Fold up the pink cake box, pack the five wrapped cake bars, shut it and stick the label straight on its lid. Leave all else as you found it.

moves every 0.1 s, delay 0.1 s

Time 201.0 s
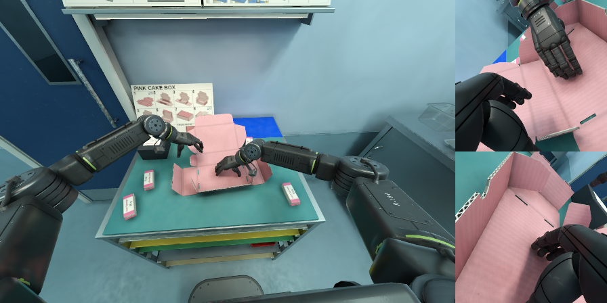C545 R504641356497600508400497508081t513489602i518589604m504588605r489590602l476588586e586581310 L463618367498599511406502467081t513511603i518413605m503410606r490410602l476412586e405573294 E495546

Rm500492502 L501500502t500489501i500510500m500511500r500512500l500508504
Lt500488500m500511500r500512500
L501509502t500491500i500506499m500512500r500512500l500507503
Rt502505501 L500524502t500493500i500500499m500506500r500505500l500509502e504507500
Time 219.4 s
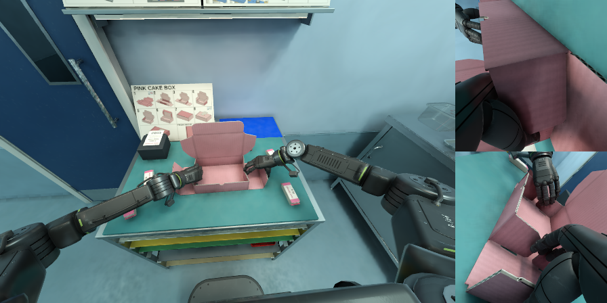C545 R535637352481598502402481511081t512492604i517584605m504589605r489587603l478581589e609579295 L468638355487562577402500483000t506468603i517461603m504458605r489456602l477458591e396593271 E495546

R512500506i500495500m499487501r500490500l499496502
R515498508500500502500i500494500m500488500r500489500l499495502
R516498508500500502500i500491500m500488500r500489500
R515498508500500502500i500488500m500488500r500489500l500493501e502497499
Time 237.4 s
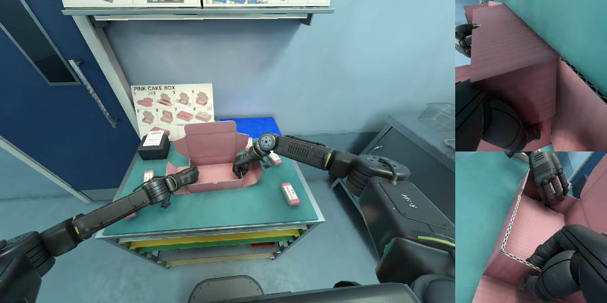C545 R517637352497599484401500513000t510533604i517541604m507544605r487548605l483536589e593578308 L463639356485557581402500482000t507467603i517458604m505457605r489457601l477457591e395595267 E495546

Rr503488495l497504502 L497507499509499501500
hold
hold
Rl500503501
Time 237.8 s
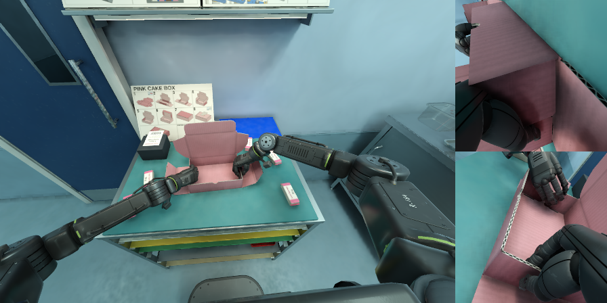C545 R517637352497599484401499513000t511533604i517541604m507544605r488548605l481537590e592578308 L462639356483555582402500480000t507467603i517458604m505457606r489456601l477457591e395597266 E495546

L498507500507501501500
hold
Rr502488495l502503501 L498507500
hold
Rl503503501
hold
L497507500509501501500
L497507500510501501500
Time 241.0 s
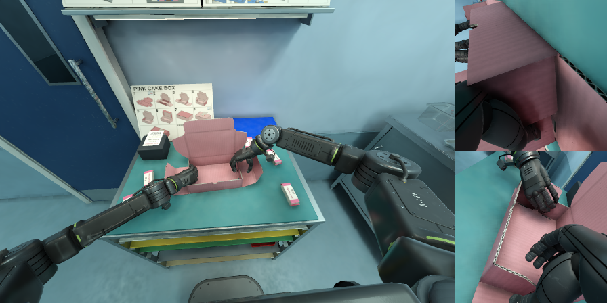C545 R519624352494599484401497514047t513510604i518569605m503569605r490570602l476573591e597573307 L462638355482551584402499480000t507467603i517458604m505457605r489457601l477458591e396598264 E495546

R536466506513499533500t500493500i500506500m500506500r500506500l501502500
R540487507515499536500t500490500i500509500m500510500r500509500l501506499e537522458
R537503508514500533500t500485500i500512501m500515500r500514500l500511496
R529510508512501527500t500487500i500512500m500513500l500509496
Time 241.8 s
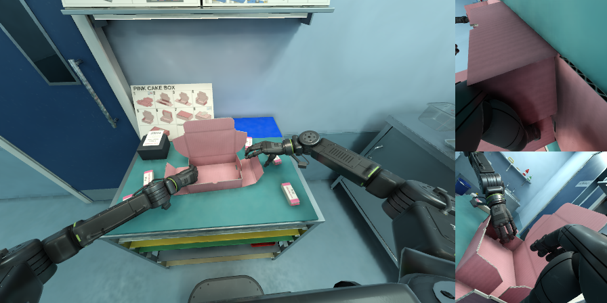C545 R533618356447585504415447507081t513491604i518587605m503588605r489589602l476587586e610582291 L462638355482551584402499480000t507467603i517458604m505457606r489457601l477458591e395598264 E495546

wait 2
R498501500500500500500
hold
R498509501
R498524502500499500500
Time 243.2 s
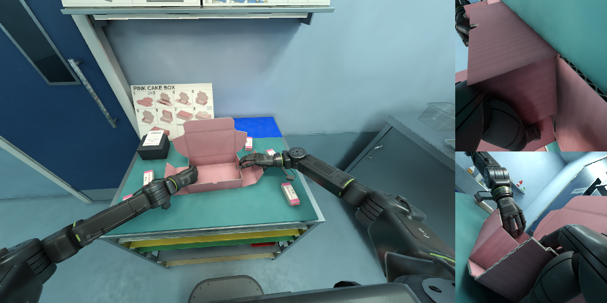C545 R526634356437578504423437505081t513492604i518584606m503587605r490587603l476585587e600594292 L462638355482551584402499480000t507467603i517458604m505457606r489457601l477458591e395598264 E495546

R486486498500500506500t500511503m500499501
R484483498500500506500t501505501i500503499m499500500r500501500l500501500
R481481497500500506500t501494499i500508498m500503500r500504500l500503499
R477479497t501492498i500509497m500504499r500504500
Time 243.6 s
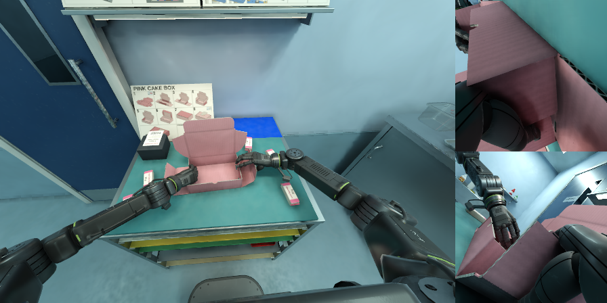C545 R521629355431572504428431504074t512496605i518581607m503586606r490586603l476586587e598597291 L462638356482551584402499480000t507467603i517458604m505457605r489457601l477458591e395598264 E495546

R474481497500500504500m500502500
R474484497500500504500t501497499
R478490497i500503499
R486494498500500503500
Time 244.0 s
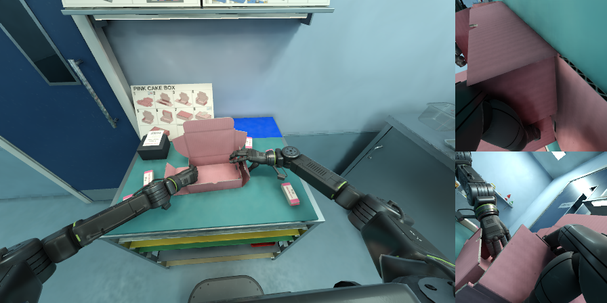C545 R515624354428569504431428504081t512487602i517585605m503589605r489590602l476587586e597598291 L462638355482551584402499480000t507467603i517458604m505457605r489457601l477458591e395598264 E495546

Rt501504502
R496499500t502506502
Rt502507503
Rt502508503
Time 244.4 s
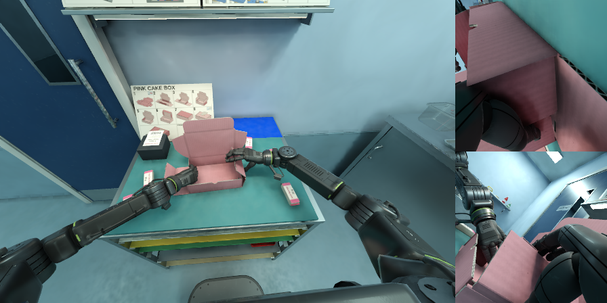C545 R512623354426567504433426504081t512485601i518587605m503589605r489590602l476587586e596599292 L462638355482551584402499480000t507467603i517458604m505457605r489457601l477458591e395598264 E495546

Rt502508503
hold
Rt502506502
hold
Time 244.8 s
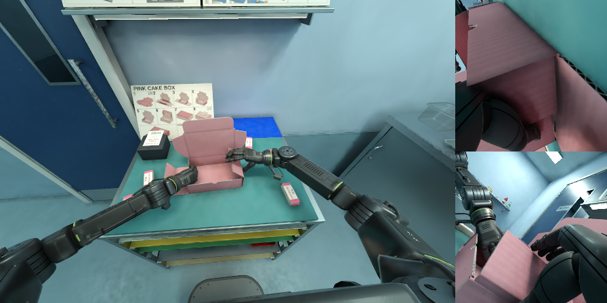C545 R512623354426567504433426504081t513490603i518587605m503589605r489590602l476587586e596599292 L462638355482551584402499480000t507467603i517458604m505457605r489457601l477458591e395598264 E495546

hold
hold
R500500503501501505500t500502501i500496501m500496500r500496500l500497502
R502500507501501510500t500501500i500493500m500493499r500493500l500495503
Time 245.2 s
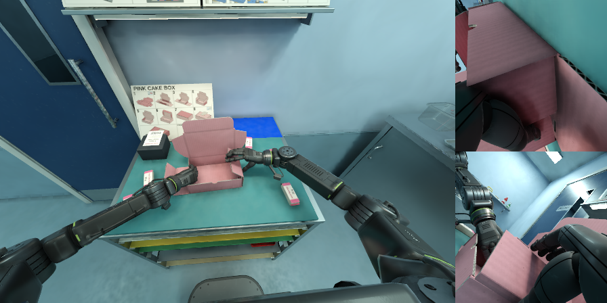C545 R512623354426567504433426504081t513490604i518587605m503589605r489590602l476587586e596599291 L462638355483551584402499480000t507467603i517458604m505457605r489457601l477458591e395598264 E495546

R504502510501500512500i500490500m500489500r500489500l501492504e482518497
R506505512500500512500t499502501i500493499m500488500r500489500l501491504e479517499
R506507511500500507500i500491499m500488500r500489500l500490503e483511502
R505507510500500502500i500489500m500488500r500489500l500489502e489504504
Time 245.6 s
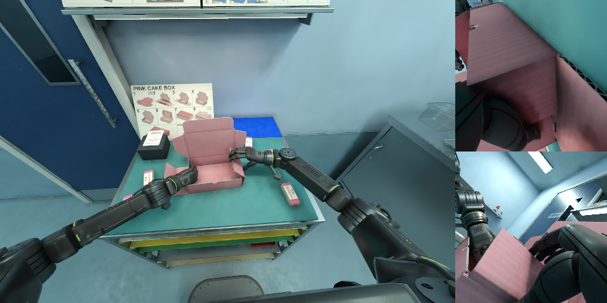C545 R513622356419559505441419504076t514489603i517576605m503578605r490578603l477580590e592603291 L462638356482551584402499480000t507467603i517458604m505457605r489457601l477458591e395598264 E495546

R502506508500500499500t499512503i500498500m501500500r500500499l500496500e493501503
Rt499514504m500504500r500500499e494502502
Rt500518504i501500500m500502500l500499500
Ri500496500m500496500r500498500e495505497 L498509501
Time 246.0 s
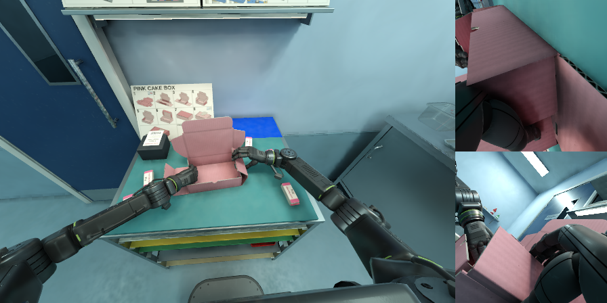C545 R515624359419558505442418503070t513491604i517572605m504575605r490576602l477571591e589604292 L462638356482551584402499480000t508467603i517457604m505457605r489457601l477458591e395598264 E495546

Rt501513502i500495500m500494499
Rt502514502r500496501
Rt502516503i500496500l500499500
Rt502518503i500496500
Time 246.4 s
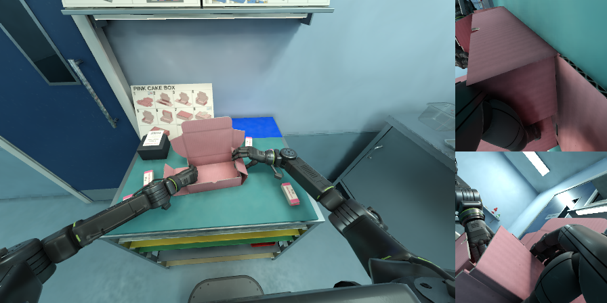C545 R515624359419558505442419503067t512491604i518570605m504573605r490576602l477569592e588605292 L462638355482551584402499480000t508467603i517457604m505457606r489457601l477458591e395598264 E495546

Rt503519503i500496500m500496500
Rt503520503i499495500m500495500
Rt502516503i500496500m500496500r500498500
R498499500t501505501i500499500m500499500r500499500
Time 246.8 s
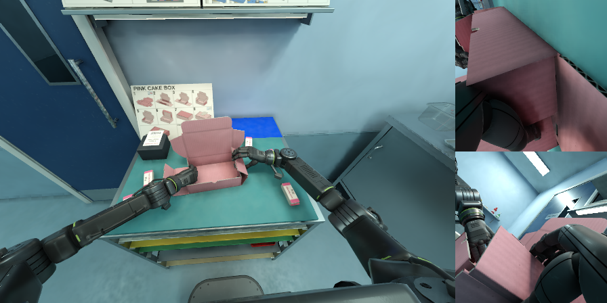C545 R515624359419558505442419503067t513492604i518569606m504572605r490575602l477568592e588605291 L462638355482551584402499480000t508467603i517457604m505457606r489457601l477458591e395598264 E495546

Rt500499500i500501500m500501500r500501500l500501500
R498499500t500499500i500502500m500502500r500502500l500502500
R498499499500501499500t500501501i500501500m500500499r500501500l500501500
R496499494499502492500t500501501i500501500m500501500r500501500
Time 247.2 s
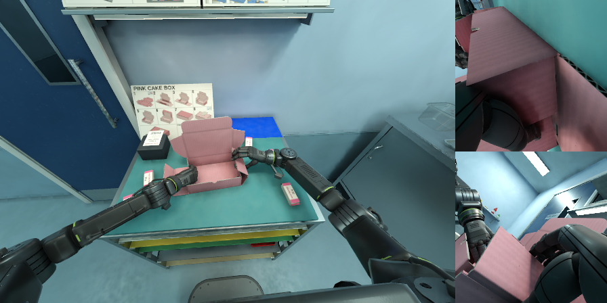C545 R515624359419558505442418503071t512488603i518570606m504573605r490576602l477570592e588605291 L462638355482551584402499480000t508467603i517457604m505457606r489457601l477458591e395598264 E495546

R493499489499502487500t500498500i500504500m500504500r500504500l500503500
R490497488499502488500t501499500i500514500m500515500r500511500l500510498
R488496491t502501500i500516499m500515500l500515495
R488495494t502503501i500511499r500508500
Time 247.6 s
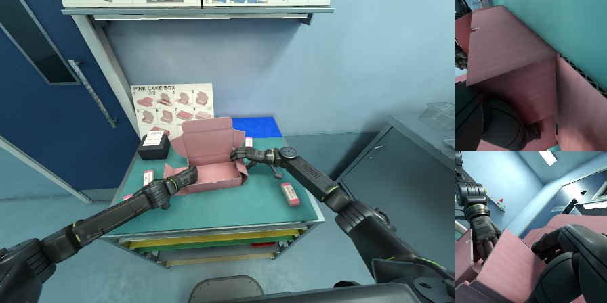C545 R514624357425566506434425505079t511486602i518576606m504579605r490581603l477574592e592603290 L462638355482551584402499480000t508467603i517457604m505457606r489457601l477458591e395598264 E495546

R489496497500500501500t502504502i500501500m499500500r500499500l499505498
R495497501500500507500t502509503i500498500m500496500
R501498505501500512500i500497500m500498500r500499500l499500500
R505500508501500516500t502503502i500496500m500495500r500496500l500497502
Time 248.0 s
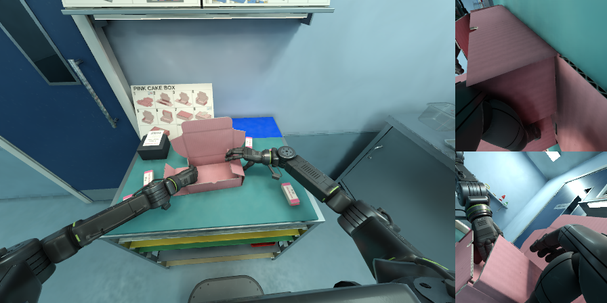C545 R511622356424565506435424505081t511488602i518584605m503585605r490585603l476585588e592604289 L462638355482551584402499480000t508467603i517457604m505457606r489457601l477458591e395598264 E495546

R507502510501500517500i500493500m500493500r500493500l501494503
R507503511501500515500i500495500m500489500r500490499l501496502
R506504510501501513500i500494500m500489500r500490499l500495502
R504505509i500495500m500495500r500491500l500494502
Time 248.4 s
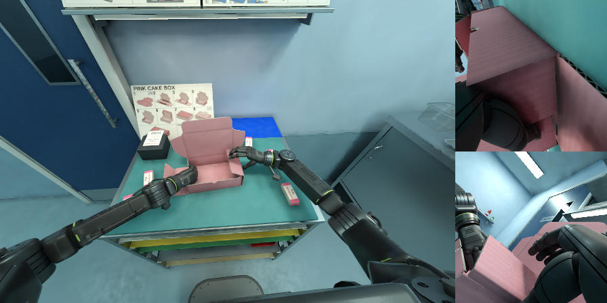C545 R513622359415551507449414505077t514488603i518577605m503576605r490577602l477580590e586608290 L462638355482551584402499480000t508467603i517457605m505457606r489457601l477458591e395598264 E495546

R502505507i500495500m500495500l500496501
R500504505i500495500m500496500l500494501
Ri500495500m500495500r500496500l500495500
R498502502500500496500i500495500m500495500r500495500l500495500
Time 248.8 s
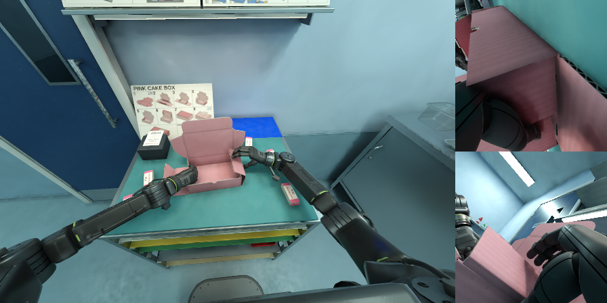C545 R514623361412547508453412505071t514488603i518572605m503570605r490570602l477574592e583608291 L462638355482551584402499480000t508467603i517457604m505457606r489457601l477458591e395598264 E495546

R498502502500500491500i500495500m500495500r500495500l500496500
R496503502499500485500i500495500l500496500e514488505
R495503502499500482500t499510503i500497500m500499500r500497500l500495500e517485506
R496503501499500485500l500497500
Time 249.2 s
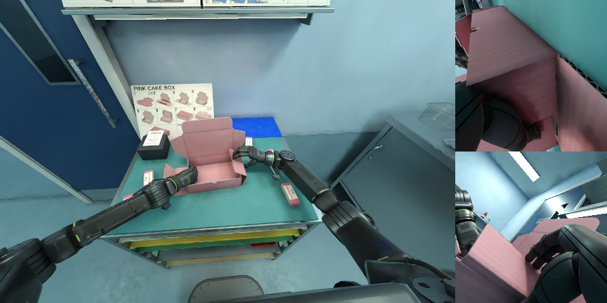C545 R514624361417555507445417505063t513489603i518565605m503564605r490565602l477566592e587605292 L462638355482551584402499480000t508467603i517457604m505457606r489457601l477458591e395598264 E495546

Rt499512503i500496499m500497499r500494500l500494500
hold
Rl500497500
Rt500505501i500498500
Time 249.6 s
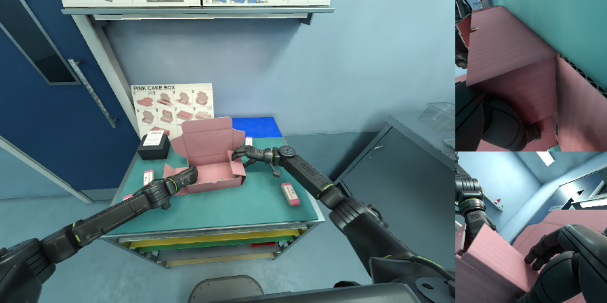C545 R514625361423564507436423505052t513497605i518562605m503562605r490559602l477560592e589603293 L462638355482551584402499480000t508467603i517457605m505457606r489457601l477458591e395598264 E495546

Rm500499500
hold
Rl500499500
R498500501i500499500
R496498500500499500500
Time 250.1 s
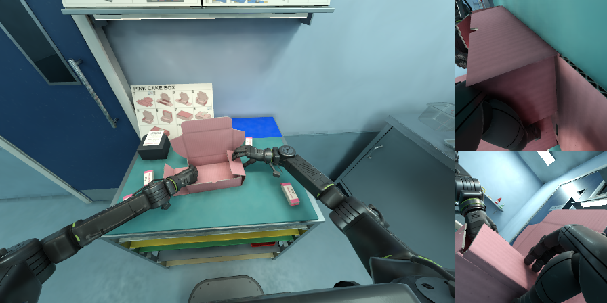C545 R514625361423564507436423505050t513498606i518561605m503561604r490558602l477560592e589603293 L462638355482551584402499480000t508467603i517457605m505457606r489457601l477458591e395598264 E495546

R493497500499497498500t500504500
R490495500499497494500i500499500
R488495500499498489500t500505501m500499500r499499500
R487497501499499484500i500498500l500499500
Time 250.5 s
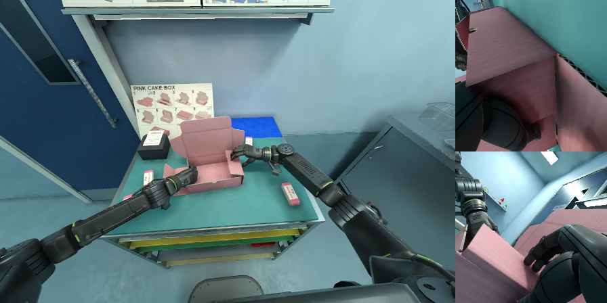C545 R512624361427568504432426504050t513497605i518560605m503561604r490558602l477559592e589602295 L462638355482551584402499480000t508467603i517457605m505457606r489457601l477458591e395598264 E495546

R488499503499500480500t500506501m500499500r500498500
R488502504498500477500
R489504504498500475500
R489505504499500474500m500499500
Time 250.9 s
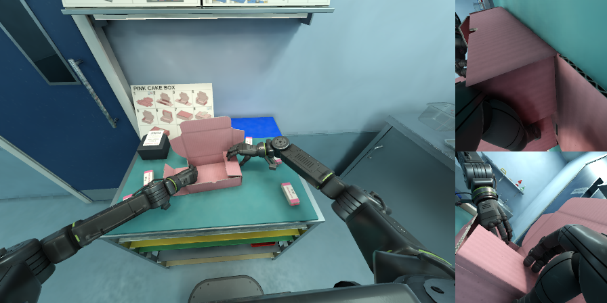C545 R509625362444583503417444505049t513497605i518559605m503560604r490556602l477559592e590595300 L462638355482551584402499480000t508467603i517457605m505457606r489457601l477458591e395598264 E495546

R490506504499500476500e497473520
R493505503500500482500l500499500
hold
Rt499507501
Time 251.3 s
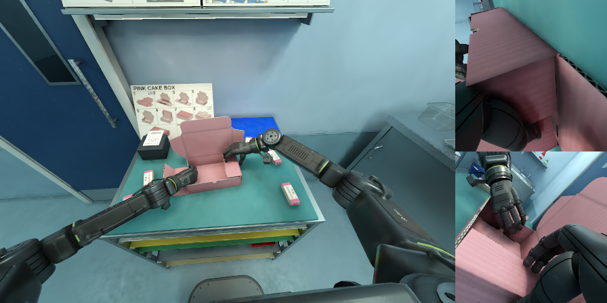C545 R507627362463593502407463505049t513497605i518558605m503559604r490556602l477558592e589588305 L462638355482551584402499480000t508467603i517457605m505457606r489457601l477458591e395598264 E495546

hold
hold
hold
R498505502500504500500
R498509503500507500500
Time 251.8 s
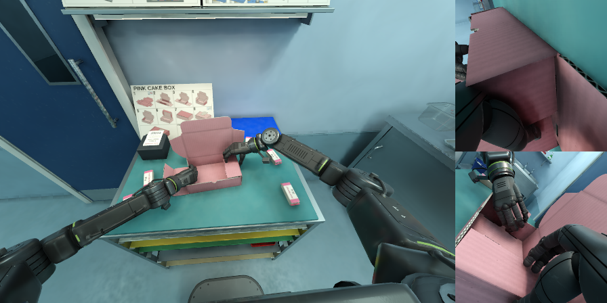C545 R507627363465594502407465505048t513498605i518558605m503559604r490556602l477558592e589588305 L462638355482551584402499480000t508467603i517457605m505457606r489457601l477458591e395598264 E495546

R498513502499509499500
R498515501499509498500
R498516501499508497500r500499500
R498516500499506495500
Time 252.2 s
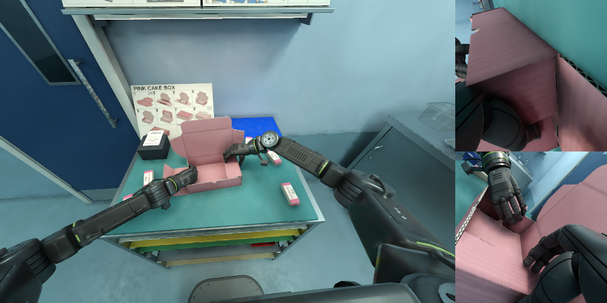C545 R507629363466594505407466513047t511499605i518558605m503559604r490556602l477558592e590589304 L462638355482551584402499480000t508467603i517457605m505457606r489457601l477458591e395598264 E495546

R497514500499504493500
R496512500498502491500i500499500
R496509500498501493500
hold
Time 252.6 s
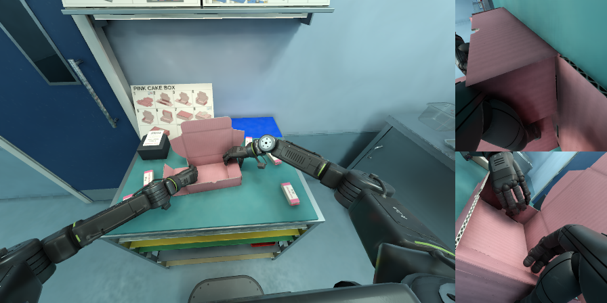C545 R507634364474596506405473518046t510499605i518558605m503559604r490557602l477558592e589588305 L462638355482551584402499480000t508467603i517457605m505457606r489457601l477458591e395598264 E495546

R498504500499500498500t502506501
Rt502508501i500499500m500499500r500498499
Rt502509501i500498500
Rt502510501m500498500
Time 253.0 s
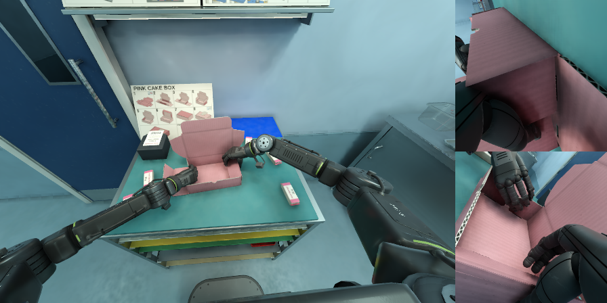C545 R507634364477597505405476518045t510500605i518557605m503558604r490557602l477558592e588587306 L462638355482551584402499480000t508467603i517457605m505457606r489457601l477458591e395598264 E495546

R498503500t503512500i500497499r500498500l500499500
Rt503513500i500497499m500498500
Rt503515500i500497499m500498500l500498500
Rt503516500i500497499m500497499
Rt503518499i500496499m500497499r500497499l500498500
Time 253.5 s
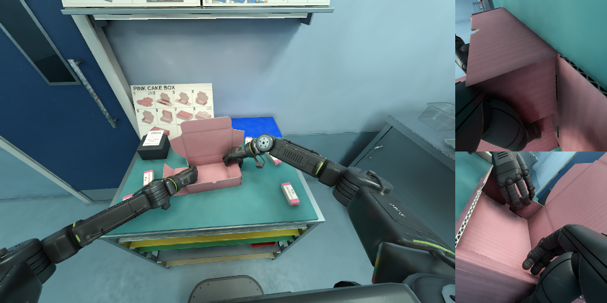C545 R507634364477597505405476518040t510502605i518553604m504556604r490557602l477556592e588587306 L462638355482551584402499480000t508467603i517457605m505457606r489457601l477458591e395598264 E495546

Rt503519499i500496499m500497499l500498500
Rt503520499i500496499m500496499l500498500
Rt503522498i500496499m500495499l500497500
Rt504524498i500495499m500494499l500496500
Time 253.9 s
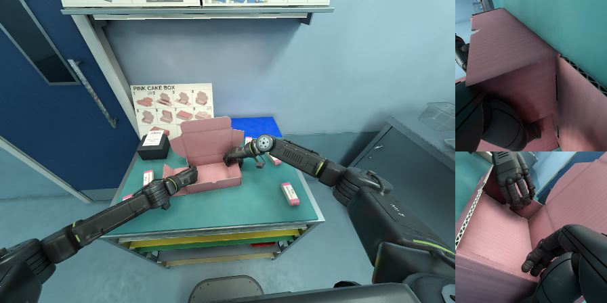C545 R507635364477597505405476518035t510504605i518549603m504554604r490556602l477555592e588587305 L462638355482551584402499480000t508467603i517457605m505457606r489457601l477458591e395598264 E495546

Rt504526497i500495499m500494499r500497499l500498500
Rt505527496i500495499m500494499l501497499
Rt506527496l501496499
Rt507528496l501497499
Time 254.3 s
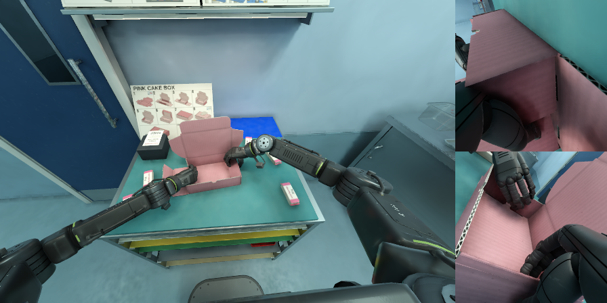C545 R508635364477597505405476518027t508507604i518544602m503550604r490554601l477553592e588587305 L462638355482551584402499480000t508467603i517456605m505457606r489457601l477458591e395598264 E495546

Rt507528495i499497499r500499500
Rt508529495m500497499
Rt508530494m500496498r500499500l500498500
Rt509530493i500497498r500498500
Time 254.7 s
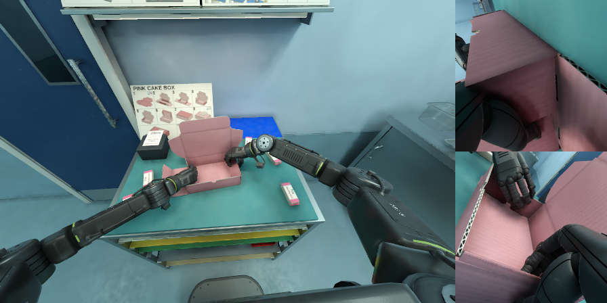C545 R508635364477597505405477518023t508509604i517542601m503548604r490553601l477552592e588587305 L461638355482551584402499480000t508467603i517456605m505457606r489458601l477458591e395598264 E495546

Rt509531493i500496498l500497499
Rt509532493r500498500l500496499
Rt510533492m501496498r500498499
Rt510532493
R495501499499498496500t510530494i500499499m500498499r500498500
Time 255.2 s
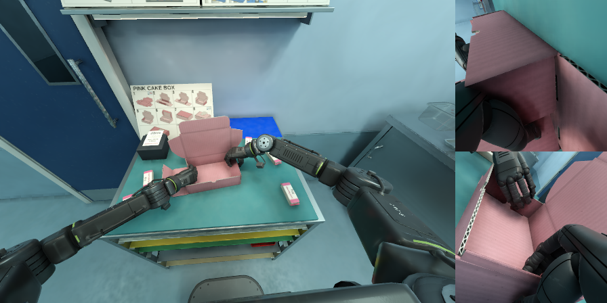C545 R508635364477597505404477518021t508510604i517541601m504547603r490551601l476552592e588587305 L461638355482551584402499480000t508467603i517456605m505457606r489458601l477458591e395598264 E495546

R496502501498495491500t510528495i500499500r500499500
R496502501497493486500t510525495i500501500m499500500
R496502501497493483500t509521497i500502501r500499500
R497501501497493481500t508517498i500502501m500500501
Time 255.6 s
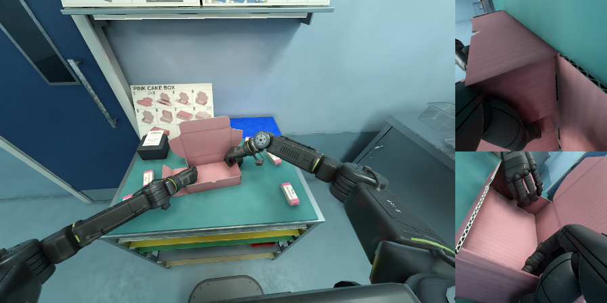C545 R508635364487599502402486513021t511511604i517542601m503548603r490551601l477550591e586585308 L461638355482551584402499480000t508467603i517456605m505457606r489458601l477458591e395598264 E495546

R498500502498492481500t506515498
R500499502498492482500t505514498
R501498503498493484500t503523495i500490498m501487498l499500500
R502498503499495487500t502527493i500486496m501485496r500497499l499500500
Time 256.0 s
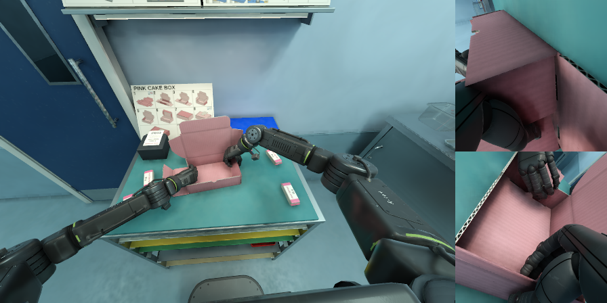C545 R509635364506600500400506504021t514513605i517544603m503550605r489551602l477549591e580581312 L462638355482551584402499480000t508466603i517456605m505457606r489458601l477458591e396598264 E495546

R503498504499496489500t501526493i499485495m501485495
R503498504t500520495i500491496m500488495r500499500
Rt498513498i502494498m499491496r500501501l501500501
Rt497508499i500496499m498492497
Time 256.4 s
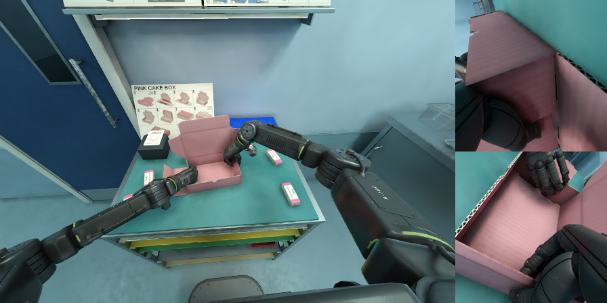C545 R510634365516599500401516500015t515516604i517542604m504547607r489549601l476549591e576578315 L462638356482551584402499480000t509466603i517456605m505457606r489458601l477458591e396598264 E495546

Rt496505499i500497499m499492496
R503501502500500499500t497503499i500498499m500492496
Rt499501500
Ri500498499m501492496
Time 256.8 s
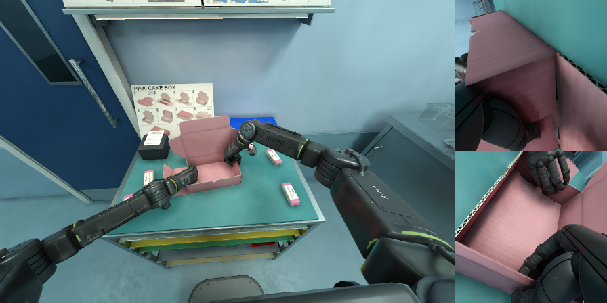C545 R510634365517599500401517499017t512516604i518544605m503549608r489550602l477549592e576577315 L462638356482551584402499479000t509466603i517456605m505457606r489458601l477458591e396598264 E495546

Rt500499500m501493497
Ri499498500
hold
Rt501500500i500499500
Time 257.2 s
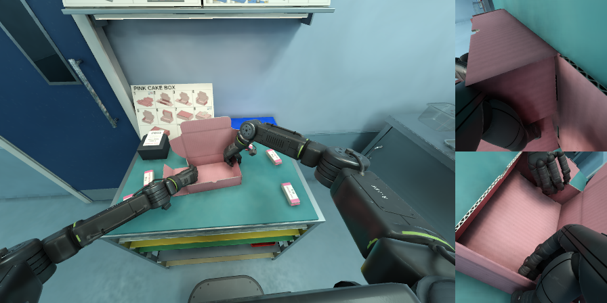C545 R510634365517598500402517499018t512516604i518544606m504548608r489550602l477549592e576577315 L462638355482551584402499479000t509466603i517456605m505457606r489457601l477458591e396598264 E495546

hold
R503502501506497504500t501502500i500500499m500496497r500501500e512500496
R505503501514494508500t500506501i500504500m500500498r500502500l499503500
R507505501521490512500t500510500i500508500m500504499l499505500
R508506501525489514500t500510500m500503499r500502500
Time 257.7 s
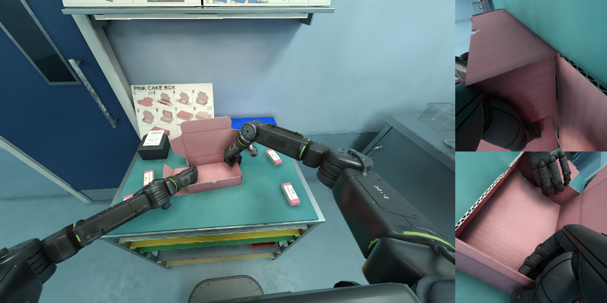C545 R511635366513599509401513497018t513518605i518547606m504550606r489551602l477551592e581578313 L462638355482551584402499480000t509466603i517456605m505457606r489457601l477458591e396598264 E495546

R508507501526488515500t500508499m500502498l500503500
R508508500526488515500i499498499m500497498r500499500l500498500
R507508500525491514500t500509498i499491498m500494499r500492500l500492500
R505508500523496514500t501515496i499486496m500491498
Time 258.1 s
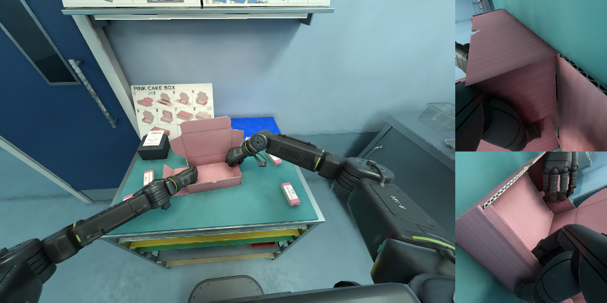C545 R512636366497594533401501487017t513525605i518554606m504554605r489553602l477554592e589582308 L462638356482551584402499480000t509466603i517456605m505457606r489457601l477458591e396598264 E495546

R504508500522499513500t502523491i499482493m500489496r501496499
R504508500521501513500t503524490i499482493r501493497
R504507500517502511500t505534481i499477489m500487494r501491496l501497499
R503507501512502508500t506536479i499476488m501487493r501492497
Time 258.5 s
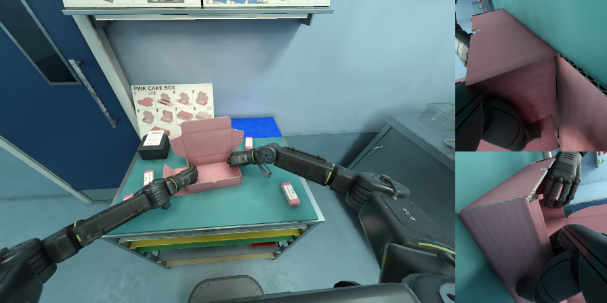C545 R512637367482582554402490482011t512527604i517551605m503551606r489550603l476548593e596588301 L462638356482551584402499479000t509466603i517456605m505457606r489457601l477458591e396598265 E495546

R502506502507502505500i499476488m501486493r501491496l503494498
R502505502504501503500t508535480
hold
Rt507533482i498479491m500488495l503494498
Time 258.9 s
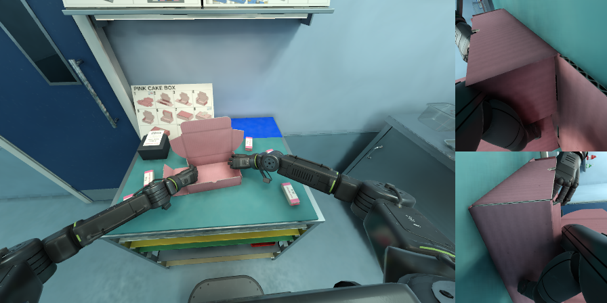C545 R513637367477574563403485482009t511529603i518550605m504550606r489550603l475549593e598590298 L462638356482551584402499479000t509466603i517456605m505457606r489457601l477458591e396598265 E495546

R501506502503501505500t506526488i499483493m500491496r501492497
R502507502505502509500t505518493i499488496m500493497r501494497l502496499
R502510501507503510500t502508498i498495499m500497499r500497499l501498500
R502512501507503508500t500501500i499500500m501500500r500501500l499500500
